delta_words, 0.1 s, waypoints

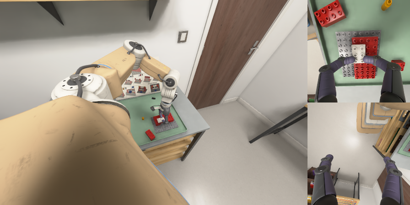R 331 196 -109, 0 100 0, -53 0 85, 126, tips 0 -74 146, 0 74 147. L 54 568 391, -9 100 -3, -30 0 95, 17, tips 0 18 130, 0 -16 130. Base. Head 58 46. Camera 615, 0 72 69, 100 0 0

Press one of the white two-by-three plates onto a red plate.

R left 1 tipaway 0 L right 1 down 1 tipaway 0 close 14t500498499i500503499 B500500500
